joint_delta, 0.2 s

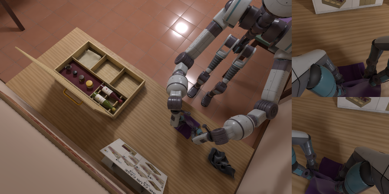R joints 71 13 -25 71 47 -102 42, 809 -60 903, -54 44 -71, 79 -2 -61, 0, tips 21 47 155, 30 63 155, 5 60 154. L joints 79 19 -45 67 64 -91 46, 816 38 901, -57 -40 -72, -79 2 61, 0, tips 21 -46 154, 29 -64 155, 5 -61 154. Torso joints 480. Base. Camera 1336 -141 2197, -37 -17 -91, -58 81 8

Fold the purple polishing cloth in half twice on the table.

R506498500483503498496500t501517495i499489496m501497499 L505493499483503496495500t502484495i499511496m500502499 B500500500
